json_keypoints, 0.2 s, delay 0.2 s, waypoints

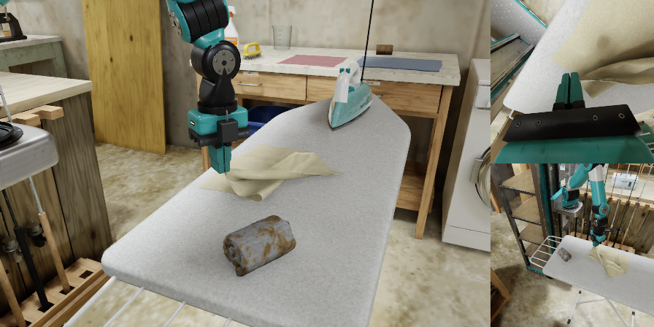R 515 -333 933, 0 0 -100, 80 -60 0, 1. Camera -63 -659 1231, 82 39 -41, 42 -91 -2
{"arm": {"points": [515.6, -333.0, 1052.6, 506.8, -326.6, 932.7, 523.7, -339.1, 932.6]}}

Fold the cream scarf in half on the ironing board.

{"arm": {"points": [516.2, -314.0, 1013.9, 506.3, -311.0, 893.9, 525.3, -317.3, 893.8]}}
